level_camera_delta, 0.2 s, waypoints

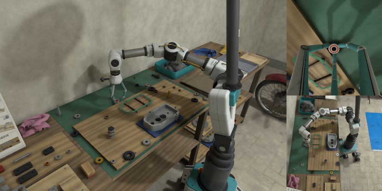R -151 855 1193, 0 100 0, 28 0 96, 34, tips 0 -24 199, 19 11 199, -20 13 199. Base. Camera 872, 2 56 83, 100 -3 0

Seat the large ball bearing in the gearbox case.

R505470499499499500486t500515496i484491494m519486493 B500500500
